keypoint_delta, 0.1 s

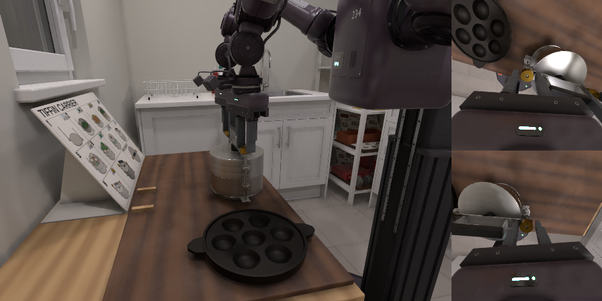R 7 173 733, 0 100 0, -38 0 92, 35. L 44 170 559, 0 100 0, -44 0 90, 35. Base. Camera 1115, -1 31 95, 100 2 0

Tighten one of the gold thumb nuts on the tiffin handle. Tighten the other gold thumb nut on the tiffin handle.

R500500499522500518477500484 L500501500478499483521499519 B500500500
